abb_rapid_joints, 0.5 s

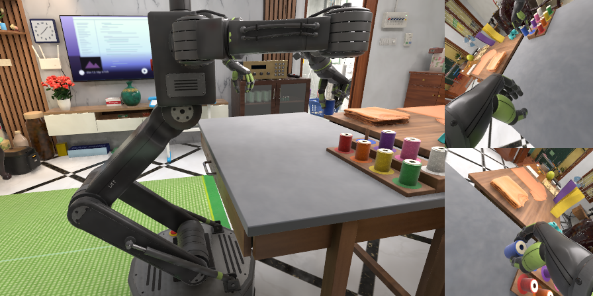R joints 91 28 -92 105 54 -76 74, 518 -39 877, 1 0 -100, 99 14 1, 29, tips 15 25 124, 24 70 125, 6 68 125, -10 42 56, -22 41 51. L joints 90 112 -90 131 108 -51 -28, 305 356 891, 7 -6 -100, -76 65 -9, 30, tips 15 -25 124, 21 -69 126, 4 -69 125, -12 -69 122, -28 -72 109. Torso joints 316. Base. Camera -14 -855 1041, 16 93 -33, 98 -18 -2
T_ROB_R: MoveAbsJ [90.6,28.0,-92.0,105.1,54.0,-76.0,74.3], vmax, fine, tool0;
T_ROB_R: g_MoveTo 28.7;
T_ROB_R: Set_thumb [15.5,25.1,124.1];
T_ROB_R: Set_index [23.6,69.9,124.9];
T_ROB_R: Set_middle [5.7,67.8,125.3];
T_ROB_R: Set_ring [-10.4,42.1,56.2];
T_ROB_R: Set_little [-21.7,41.3,50.8];
T_ROB_L: MoveAbsJ [89.8,112.3,-90.0,131.1,108.3,-51.3,-28.4], vmax, fine, tool0;
T_ROB_L: g_MoveTo 29.6;
T_ROB_L: Set_thumb [14.8,-24.7,124.4];
T_ROB_L: Set_index [21.1,-69.2,125.6];
T_ROB_L: Set_middle [3.9,-69.3,125.5];
T_ROB_L: Set_ring [-12.5,-69.4,121.8];
T_ROB_L: Set_little [-27.7,-71.9,109.4];
Set_torso [316.5];
Set_base [0.0,0.0,0.0];

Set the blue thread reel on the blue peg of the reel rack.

T_ROB_R: MoveAbsJ [90.1,37.8,-92.0,102.6,54.4,-72.2,68.9], vmax, fine, tool0;
T_ROB_R: g_MoveTo 13.8;
T_ROB_R: Set_thumb [16.3,33.6,122.4];
T_ROB_R: Set_index [23.4,66.7,124.2];
T_ROB_R: Set_middle [5.7,63.6,124.1];
T_ROB_R: Set_ring [-10.7,42.4,56.0];
T_ROB_R: Set_little [-21.3,41.3,50.7];
T_ROB_L: MoveAbsJ [90.2,112.3,-90.6,131.0,108.2,-51.3,-28.5], vmax, fine, tool0;
T_ROB_L: g_MoveTo 29.5;
T_ROB_L: Set_thumb [15.0,-25.1,124.2];
T_ROB_L: Set_index [21.1,-69.5,125.6];
T_ROB_L: Set_middle [3.9,-68.6,125.3];
T_ROB_L: Set_ring [-12.8,-68.9,121.7];
T_ROB_L: Set_little [-27.7,-72.1,109.4];
Set_torso [317.5];
Set_base [0.1,0.0,0.0];
